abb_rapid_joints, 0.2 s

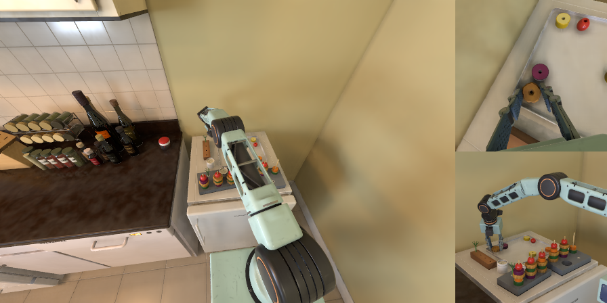R joints -13 75 1 43 -28 55 78, 767 71 32, 26 -31 -91, -77 -64 0, 44. Torso joints 431. Base. Camera 0 126 718, 69 -8 -72, -12 -99 0
MoveAbsJ [-13.1,74.6,0.9,42.8,-27.7,54.7,78.2], vmax, fine, tool0;
g_MoveTo 44.3;
Set_torso [430.6];
Set_base [0.0,0.0,0.0];

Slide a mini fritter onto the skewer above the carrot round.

MoveAbsJ [-13.0,72.6,0.9,44.4,-27.5,55.0,78.0], vmax, fine, tool0;
g_MoveTo 38.7;
Set_base [-0.2,-0.3,0.0];
